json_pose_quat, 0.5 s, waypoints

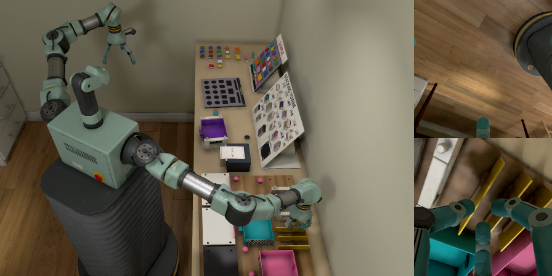R 239 -757 82, 1 0 -100, -87 -50 0, 21, tips 0 -19 147, 16 9 147, -16 10 146. L 561 328 309, 0 0 -100, 0 -100 0, 142, tips 0 82 147, 71 -41 147, -71 -41 147. Base. Camera -588 -769 1391, 60 31 -74, 48 -88 2
{"right": {"position": [0.239, -0.757, 0.082], "rotation": [0.000, 0.866, -0.500, 0.003], "gripper": 0.021, "thumb": [0.000, -0.019, 0.147], "index": [0.016, 0.009, 0.147], "middle": [-0.016, 0.010, 0.146]}, "left": {"position": [0.561, 0.328, 0.309], "rotation": [0.000, -1.000, 0.000, 0.001], "gripper": 0.142, "thumb": [0.000, 0.082, 0.147], "index": [0.071, -0.041, 0.147], "middle": [-0.071, -0.041, 0.147]}, "base": [0.000, 0.000, 0.000]}

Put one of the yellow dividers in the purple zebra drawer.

{"right": {"position": [0.240, -0.756, 0.044], "rotation": [0.000, 0.868, -0.496, -0.002], "index": [0.016, 0.010, 0.147], "middle": [-0.017, 0.009, 0.147]}, "left": {"position": [0.561, 0.327, 0.309]}}
